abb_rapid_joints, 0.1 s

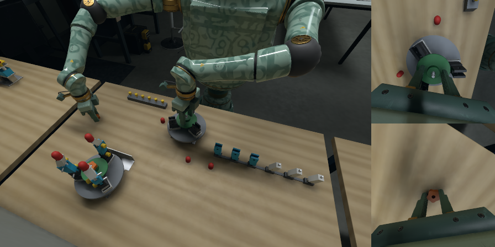R joints 93 59 -121 72 -99 68 -137, 487 -476 14, 0 0 -100, -77 -64 0, 28. L joints 95 2 -105 89 115 -89 9, 415 -50 98, 0 0 -100, -97 24 0, 41. Torso joints 365. Base. Camera 825 109 615, -58 -23 -79, -35 94 -2
T_ROB_R: MoveAbsJ [92.7,58.9,-120.5,72.5,-99.3,68.0,-136.8], vmax, fine, tool0;
T_ROB_R: g_MoveTo 28.2;
T_ROB_L: MoveAbsJ [94.9,2.4,-105.4,88.9,115.2,-88.6,8.7], vmax, fine, tool0;
T_ROB_L: g_MoveTo 41.5;
Set_torso [365.3];
Set_base [0.0,0.0,0.0];

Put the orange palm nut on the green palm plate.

T_ROB_R: MoveAbsJ [93.5,59.3,-120.7,73.2,-99.7,68.6,-136.8], vmax, fine, tool0;
T_ROB_R: g_MoveTo 0.3;
T_ROB_L: MoveAbsJ [95.5,2.4,-105.2,89.3,115.7,-88.8,9.0], vmax, fine, tool0;
Set_base [0.1,0.0,0.0];
